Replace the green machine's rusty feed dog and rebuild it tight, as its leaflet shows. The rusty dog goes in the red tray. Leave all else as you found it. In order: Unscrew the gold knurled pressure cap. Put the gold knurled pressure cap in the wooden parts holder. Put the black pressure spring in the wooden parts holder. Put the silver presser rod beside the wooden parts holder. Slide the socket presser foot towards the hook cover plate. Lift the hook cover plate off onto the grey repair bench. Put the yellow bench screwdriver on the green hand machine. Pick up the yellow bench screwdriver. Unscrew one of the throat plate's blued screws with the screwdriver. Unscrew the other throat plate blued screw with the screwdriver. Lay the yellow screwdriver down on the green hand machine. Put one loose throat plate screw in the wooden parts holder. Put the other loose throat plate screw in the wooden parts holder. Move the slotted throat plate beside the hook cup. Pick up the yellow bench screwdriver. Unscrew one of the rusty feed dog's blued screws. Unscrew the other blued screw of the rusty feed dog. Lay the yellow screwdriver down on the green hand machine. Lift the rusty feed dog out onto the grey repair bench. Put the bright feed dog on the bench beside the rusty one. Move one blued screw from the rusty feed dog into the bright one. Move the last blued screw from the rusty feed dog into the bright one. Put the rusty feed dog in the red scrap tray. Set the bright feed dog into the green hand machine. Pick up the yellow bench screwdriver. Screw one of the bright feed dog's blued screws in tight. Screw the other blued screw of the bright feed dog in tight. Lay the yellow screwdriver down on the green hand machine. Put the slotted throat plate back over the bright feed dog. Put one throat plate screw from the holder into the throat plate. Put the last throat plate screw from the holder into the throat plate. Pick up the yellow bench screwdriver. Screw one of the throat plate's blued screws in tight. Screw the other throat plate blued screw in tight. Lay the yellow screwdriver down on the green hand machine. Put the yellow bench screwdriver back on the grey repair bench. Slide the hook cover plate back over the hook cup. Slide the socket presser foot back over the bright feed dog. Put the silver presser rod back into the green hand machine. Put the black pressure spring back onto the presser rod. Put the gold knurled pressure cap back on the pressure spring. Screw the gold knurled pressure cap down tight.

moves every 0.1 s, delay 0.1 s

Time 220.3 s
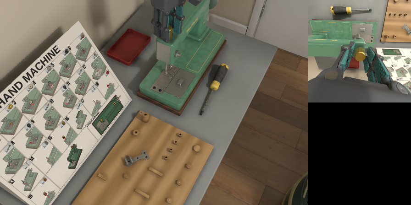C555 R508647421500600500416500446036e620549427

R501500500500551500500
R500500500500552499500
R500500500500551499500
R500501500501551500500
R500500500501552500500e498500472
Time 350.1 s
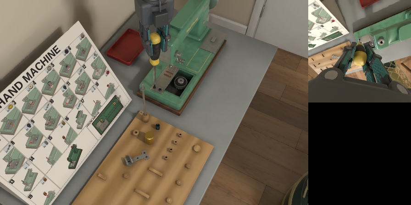C555 R499646406500600500589500547028e609580453

R500501500500451500500
R500501500500449500500
R500500500499449500500
R500500500499449500500
R500500500499449500500
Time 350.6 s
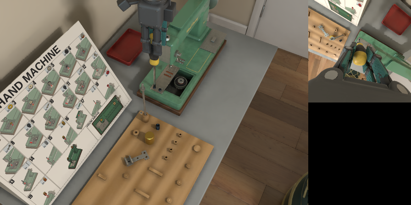C555 R499646406500600500512500599028e608586456

R500500500499450500500
R500500500499450500500
R500500500499449500500
R500500499500449500500
R501500499500449500500
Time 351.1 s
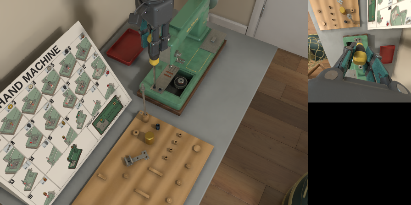C555 R498646406500600500425500566028e607591457

R501500499499450500500
R500500500499450499500
R500500500499450499500
R501500499500453499500
R501497499500474499500
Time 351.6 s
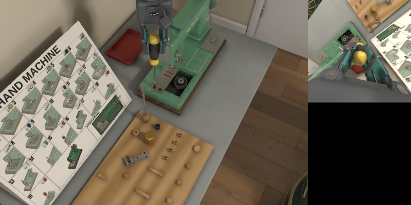C555 R498646406499600501403500476028e606595459

R501495500499500499500
R501494500499525499500
R500495500500543499500
R500497499501550499500
R501500499500550500500
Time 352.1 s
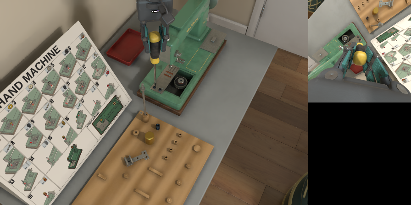C555 R499644406501600500400501507028e606593457

R501500499500550500500
R501499500500550500500
R500499499500550500500
R500500499500550500500
R500499500500551499500
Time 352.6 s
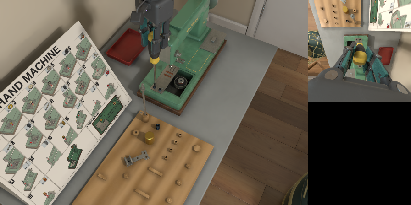C555 R499644406500600500450500586028e608588457

R501499499500550499500
R501499499500550500500
R500499499500551500500
R500499500500550500500
R500500499500550499500
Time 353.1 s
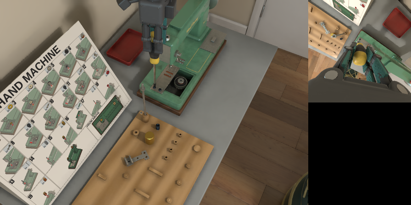C555 R499644406500600499543501590028e609583454

R500499499500547499500
R500499499500540500500
R501499500501530500500
R501499500501519500500
R500499499500510500500
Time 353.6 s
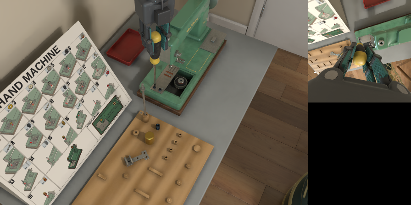C555 R499644406500600500593500537028e610578452

R500499499500504500500
hold
R500500500
hold
hold
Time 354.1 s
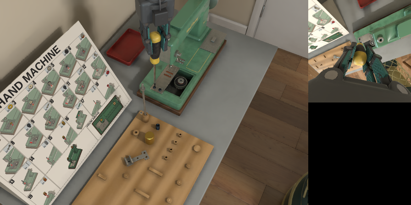C555 R499644405500600500595500531028e610578451

R500500500499504500500
R500502500499507500500
R500503501500505500500
R500502500501500500500
R500502500500490500500
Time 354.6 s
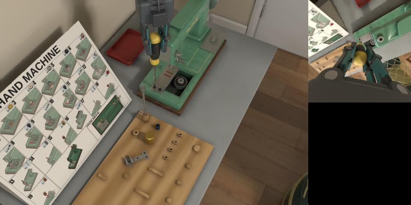C555 R499645406500600500597500526028e609578451

R501502500500480500500
R501502500500466500500
R500502500500454500500
R500501500500450500500
R500500500500449501500
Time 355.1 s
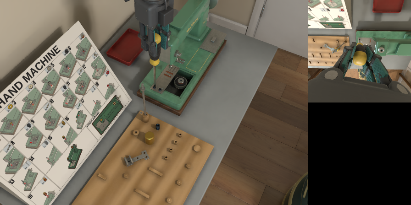C555 R499646406500600500558500581028e608583454

R500500500499449500500
R500500500499450500500
R500500500499450501500
R500500500499449501500
R500500500499449500500
